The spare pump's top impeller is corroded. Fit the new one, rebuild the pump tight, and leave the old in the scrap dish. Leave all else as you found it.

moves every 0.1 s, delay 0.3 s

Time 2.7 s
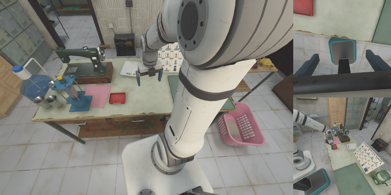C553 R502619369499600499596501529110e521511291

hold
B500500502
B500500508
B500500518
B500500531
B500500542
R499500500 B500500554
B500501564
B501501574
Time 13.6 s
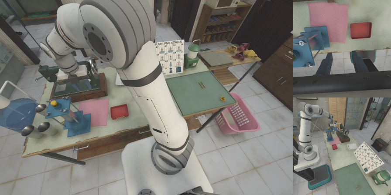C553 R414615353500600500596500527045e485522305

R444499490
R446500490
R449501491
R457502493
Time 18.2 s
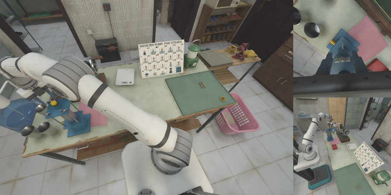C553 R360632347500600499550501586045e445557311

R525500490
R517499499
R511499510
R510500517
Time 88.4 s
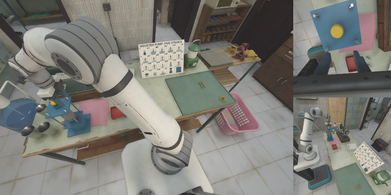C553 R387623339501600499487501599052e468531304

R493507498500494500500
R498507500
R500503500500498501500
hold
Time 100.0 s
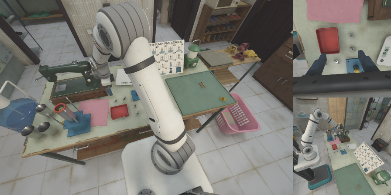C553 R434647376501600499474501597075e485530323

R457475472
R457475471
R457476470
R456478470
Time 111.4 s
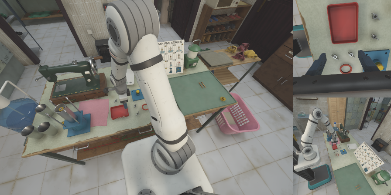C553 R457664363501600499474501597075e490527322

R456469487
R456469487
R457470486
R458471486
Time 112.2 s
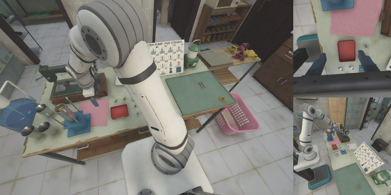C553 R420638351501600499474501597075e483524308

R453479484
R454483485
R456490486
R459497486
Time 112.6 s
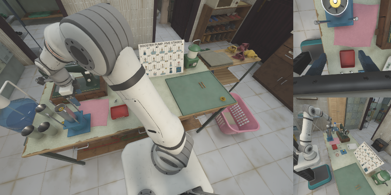C553 R401627345501600499474501597075e476527305

R466503489
R474507493
R486510496
R494512498
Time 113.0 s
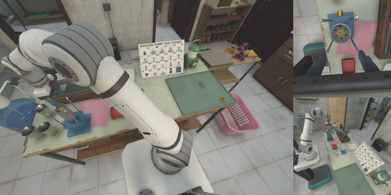C553 R382622338501600499474501597075e465534304

R499508500
R500503500
hold
hold
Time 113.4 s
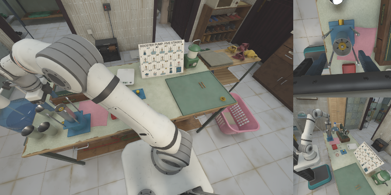C553 R375626336501600499474501597075e459539304

R500508500
R500517500
R500524500
R500526500
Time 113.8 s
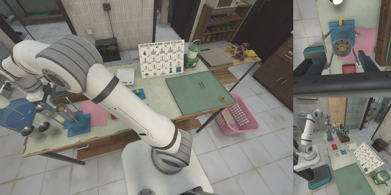C553 R375627336501600499474501597075e459539304

R500526500
R500524501
R499519500
R500515499
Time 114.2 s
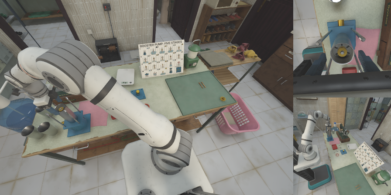C553 R375637336501600499474501597075e456541305

R500511499
R500508499
R500505500
R501504500
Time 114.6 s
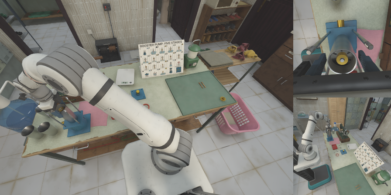C553 R375645336501600499474501597075e454544306

hold
R500501500
hold
R500500500500500500460
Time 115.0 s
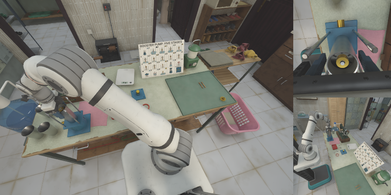C553 R375648336501600499474501597075e453545306

R500500500500500500460
R500499500500500500460
R500499500500500500460
R500500500500500500460
R500500500500500500490
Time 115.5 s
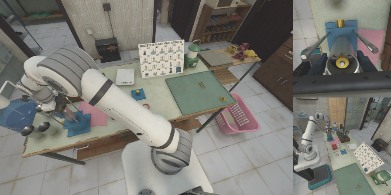C553 R375648336501600499474501597065e453545306

R500498500500500500490
R500496500500500500490
R500492501
R500488501
R500486500
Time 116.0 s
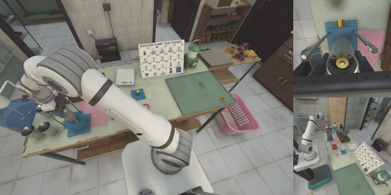C553 R375648336501600499474501597060e453545306

R501484500
R501479499
R501474499
R501470499
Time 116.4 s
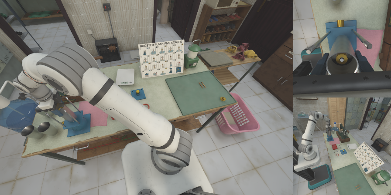C553 R375643336501600499474501597060e454544306

R501467499
R501465499
R501462500
R501461500
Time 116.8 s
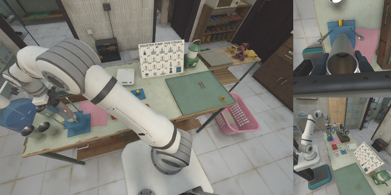C553 R375633336501600499474501597060e457541305

R501461500
R501463500
R500465500
R500469500
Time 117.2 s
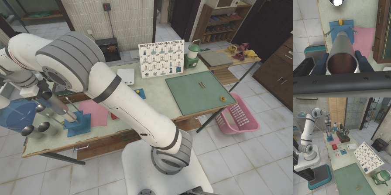C553 R375617336501600499474501597060e461537303

R500475500
R500483500
hold
hold
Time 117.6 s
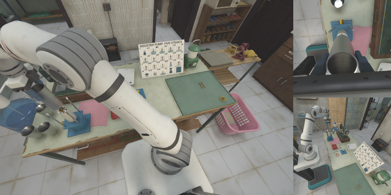C553 R375604336501600499474501597060e463535303

hold
R502492500
R505486501
R514485503
R524490505
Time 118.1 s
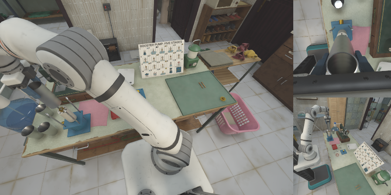C553 R375601336501600499474501597060e463534302

R536494509
R545498511
R550505511
R552512511
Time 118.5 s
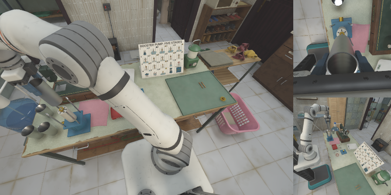C553 R381597337501600499474501597060e468531302

R553517511
R553519511
R552519511
R551520511
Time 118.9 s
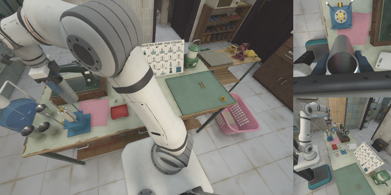C553 R400599342500600499474501597060e483522300

R550522511
R550524511
R550524512
R549524513
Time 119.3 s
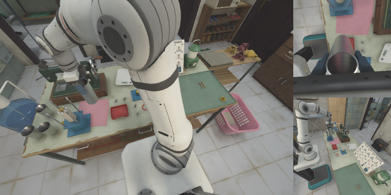C553 R422608347500600499474501597060e496516298

R549525512
R550527510
R550527510
R549527511
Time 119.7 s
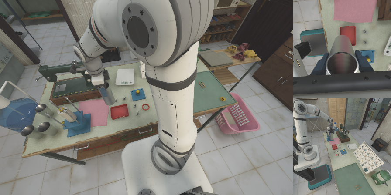C553 R443619353500600499474501597060e504514297

R548526511
R548524511
R547524511
R547525511
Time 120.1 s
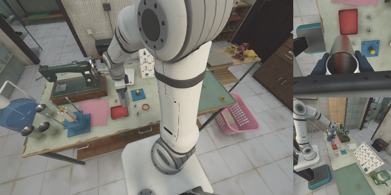C553 R467633358500600499474501597060e510514300

R547527512
R548528512
R549528510
R548527509
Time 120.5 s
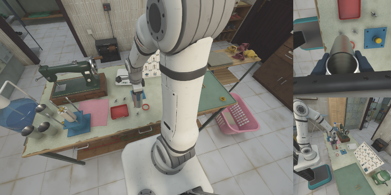C553 R484643362500600499474501597060e512515305

R544526510
R538525510
R527522507
R516519504
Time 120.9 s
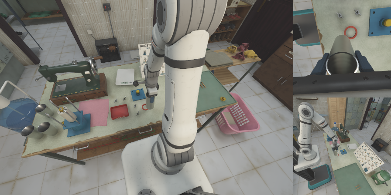C553 R504655366500600499474501597060e516518316

R507517502
R502515501
R499512500
R499509500
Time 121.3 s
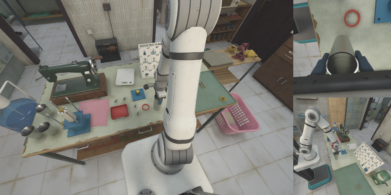C553 R516665369501600499474501597060e521523327

R500507500
R500505501
hold
hold
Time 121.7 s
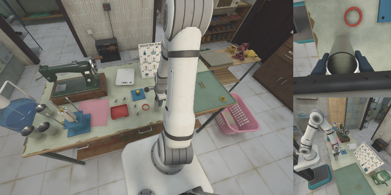C553 R517672369501600499474501597060e521527334

hold
R500500500500500500515
hold
hold
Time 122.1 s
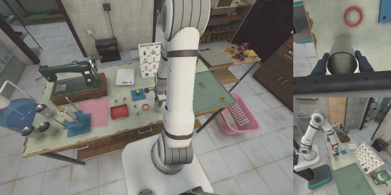C553 R517673370501600499474501597060e521528335

hold
hold
hold
hold
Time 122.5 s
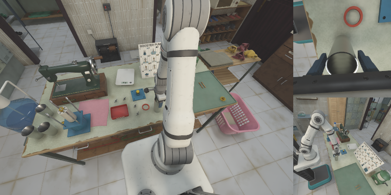C553 R517673370501600499474501597075e520528335

hold
R500491499
R500481499
R500472499
R499468499500501500461
R496468499500505500500
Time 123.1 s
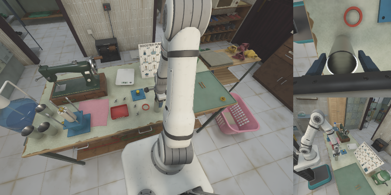C553 R517670369501600499474501597075e521527334

R491470498500509500500
R479475496500511500500
R466479493500511500500
R456481490500510500500
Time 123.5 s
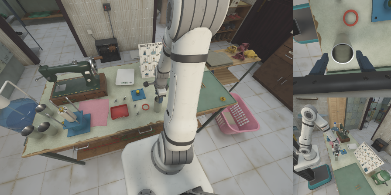C553 R516657369501600500479501598061e521520322

R450481489499510500500
R448482488499511500500
R447484488500511501500
R446485487500510501500
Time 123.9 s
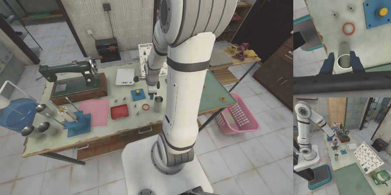C553 R501648366501600500494500600036e517516311

R444486487500510501500
R444487488499511501500
R446487488499511501500
R446486488500511501500
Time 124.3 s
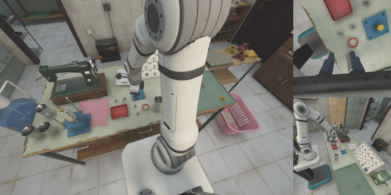C553 R479641361501600499510500599036e511515305

R445486487500510501500
R445487486500510501500
R445488486499511500500
R444488486499511500500
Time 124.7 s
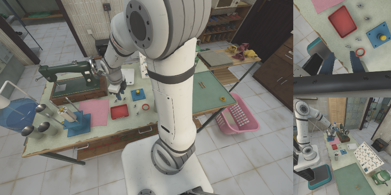C553 R456635356501600500526500597036e504515302

R443487487500511501500
R443488488500510501500
R444488489500510501500
R445490489499511501500
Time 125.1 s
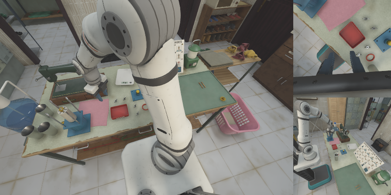C553 R433630350501600499541500591036e495518302

R446490488499511501500
R446490487500511500500
R445491487500510500500
R446496487500510501500
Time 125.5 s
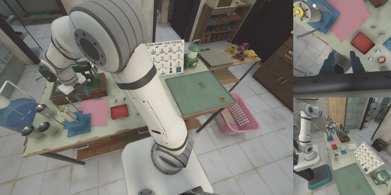C553 R410625345500600499555501584036e484522303

R450499489500511501500
R460503491500511501500
R471507494500510501500
R484511496500510501500
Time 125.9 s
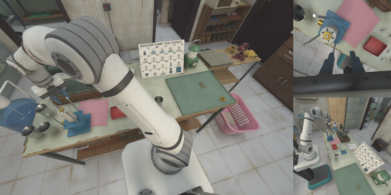C553 R387622340500600499567500574036e469530303

R493512499500510500500
R498509499500506500500
hold
hold
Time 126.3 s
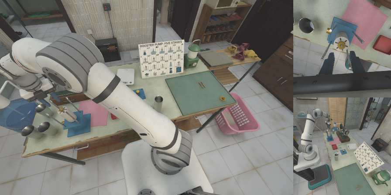C553 R377626337500600499578501563036e460538304

hold
R500508501
R500517501
R500523501
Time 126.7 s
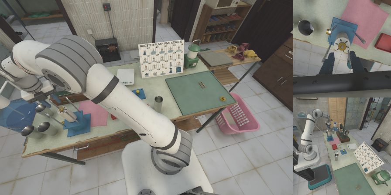C553 R377627337500600499580501560036e459539304

R500523500
R501521499
R501517500
R500512500
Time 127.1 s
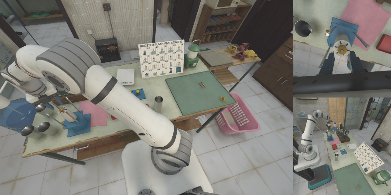C553 R377635337500600499580501560036e457541305

R500509500
R500507500
R500505500
R500503500
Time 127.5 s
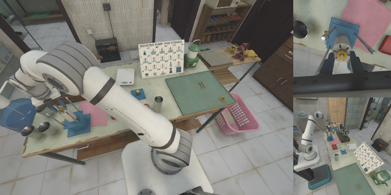C553 R377641337500600499580501560036e455543306

R500501500
hold
R500500500500501500464
hold
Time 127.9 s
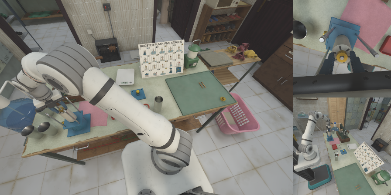C553 R377643337500600499580501560036e455543306

hold
hold
hold
R500499500
hold
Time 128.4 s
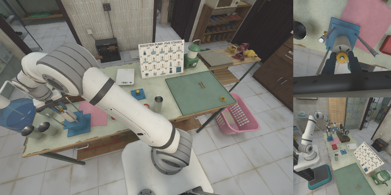C553 R377643337500600499580501560024e454544306

hold
R500499500500478500500
R500499500500457500500
R500499500500447500500
R500499500500447500500
R500499500500447500500
